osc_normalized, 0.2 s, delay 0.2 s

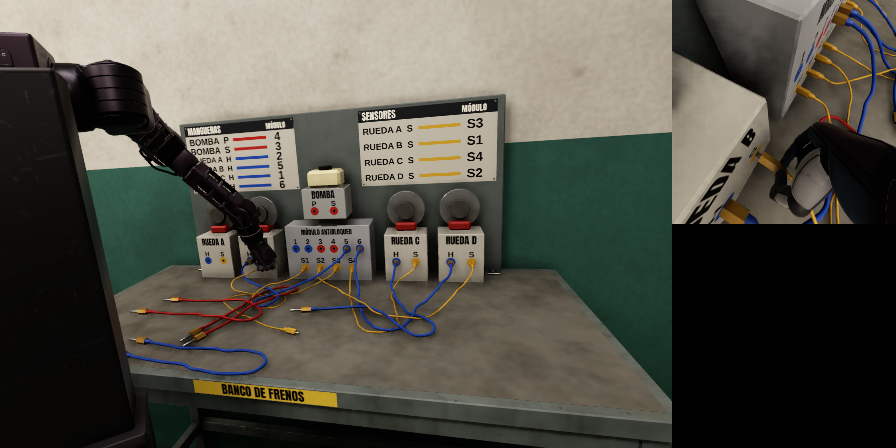R 414 -451 51, 58 17 -79, -53 -66 -53, 0, tips 14 29 90, 16 46 92, 6 37 52, -8 36 47, -18 36 42. Base. Camera -688 -199 423, 88 -41 -22, -44 -90 -7

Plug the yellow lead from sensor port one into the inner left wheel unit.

[0.003, -0.002, 0.007, 0.000, 0.000, 0.000, 1.00, 0.005, 0.013, -0.007, 0.006, -0.012, -0.006, 0.000, 0.000, 0.000, 0.000, 0.000, 0.000, 0.000, 0.000, 0.000, 0.000, 0.000, 0.000]
